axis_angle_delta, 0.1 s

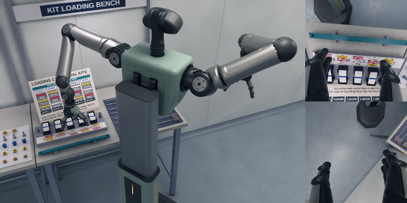R 411 -314 399, 0 0 -100, 0 100 0, 126, tips 0 -75 145, 23 74 147, 0 74 147, -23 74 147. L -116 484 135, 0 0 -100, -83 56 0, 124, tips 0 72 147, 23 -75 146, 0 -70 147, -23 -75 146. Base. Camera -956 -644 1312, 67 44 -60, 56 -83 1

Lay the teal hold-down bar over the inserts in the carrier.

right position: 0.0 0.0 0.0; rotation: -0.05 -1.00 -0.01 0.1
left gripper: 12.6; thumb: 0.0 0.3 -0.2; index: 0.0 0.1 0.1; middle: 0.0 -0.4 -0.1; ring: 0.0 0.1 0.0
base: 0.0 0.0 0.0
